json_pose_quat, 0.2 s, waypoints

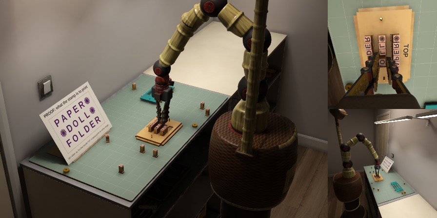R 467 23 987, -1 0 -100, 100 -2 -1, 15. Base. Camera -510 1759 2228, 42 -75 -51, -87 -49 0
{"arm": {"position": [0.467, 0.023, 0.987], "rotation": [0.002, -0.714, -0.700, 0.002], "gripper": 0.015}, "base": [0.000, 0.000, 0.000]}

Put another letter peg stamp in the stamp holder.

{"arm": {"position": [0.467, 0.021, 0.987], "gripper": 0.010}}
